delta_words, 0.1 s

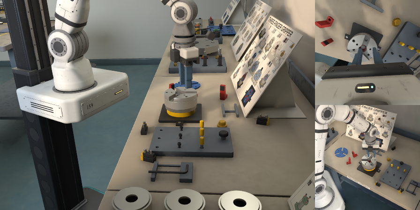R 74 350 1004, 0 100 0, 34 0 -94, 31. Base. Camera 468, -2 39 92, 100 5 0

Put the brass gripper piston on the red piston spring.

R right 25 near 23 cw 3 open 2 B500500500
